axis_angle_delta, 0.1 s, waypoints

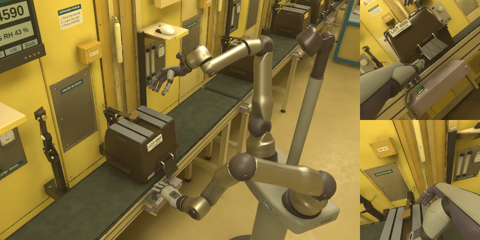R 459 -422 1156, 66 28 -70, 22 -96 -18, 79, tips 17 4 137, 27 99 138, 6 99 138, -16 99 134. L 537 -140 744, 20 -46 -87, -35 80 -50, 0, tips 71 -105 88, 27 -98 126, 5 -101 133, -16 -96 127. Camera 917 872 1940, -33 -75 -57, -92 39 2

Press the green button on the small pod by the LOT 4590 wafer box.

right position: -2.3 -1.2 0.0; rotation: -0.29 0.95 -0.09 0.3; gripper: 7.9; thumb: -0.1 -0.1 -0.1; index: 0.0 0.0 0.0; middle: 0.0 0.1 0.0; ring: 0.0 0.0 -0.1
left position: 1.9 2.8 4.5; rotation: 0.18 0.97 0.18 0.3; gripper: 0.0; thumb: 0.0 0.0 0.0; index: 0.0 0.0 0.0; middle: 0.0 0.0 0.0; ring: 0.0 0.2 0.0
